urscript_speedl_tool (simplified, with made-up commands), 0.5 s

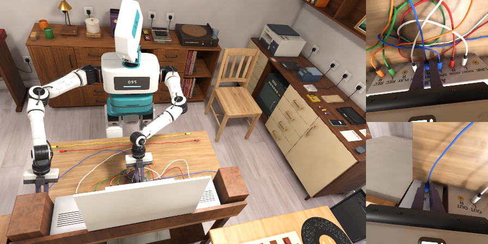R -488 1098 454, -4 90 -43, 96 16 23, 13. L -57 1097 587, 11 91 -39, 97 -1 24, 13. Base. Camera 1151, 11 71 69, 99 -16 0

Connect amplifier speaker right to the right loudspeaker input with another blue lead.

right: speedl(in_tool([-0.012, 0.001, 0.006, 0.00, 0.00, 0.00]), a=5)
right: rq_move(254)
left: speedl(in_tool([-0.010, 0.000, 0.005, 0.00, 0.00, 0.00]), a=5)
left: rq_move(255)
set_base([0.000, 0.000, 0.000])
